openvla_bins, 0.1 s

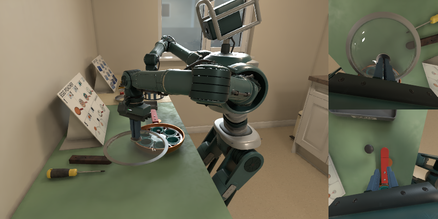R -68 -68 1122, 0 92 39, 93 -14 33, 21. L -105 92 742, -1 93 38, -85 -20 48, 5. Base. Camera 514, 0 -92 -38

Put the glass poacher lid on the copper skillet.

128 128 128 128 128 128 48 139 120 147 128 142 134 0 128 128 128
